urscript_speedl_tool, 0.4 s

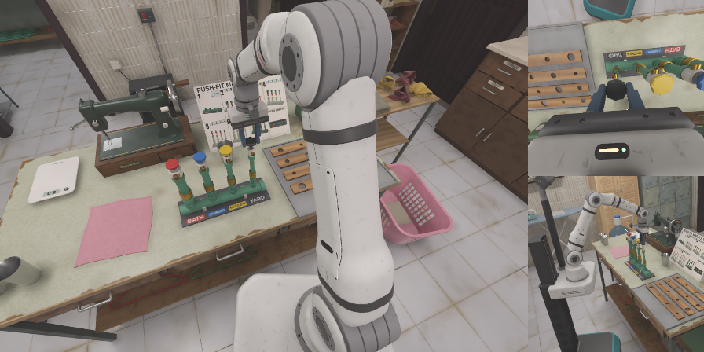R -43 510 547, 3 100 -9, -94 0 -35, 36. Camera 805, 0 78 62, 100 0 0

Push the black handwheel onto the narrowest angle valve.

speedl(in_tool([-0.004, 0.000, 0.022, 0.00, 0.00, 0.00]), a=5)
rq_move(193)
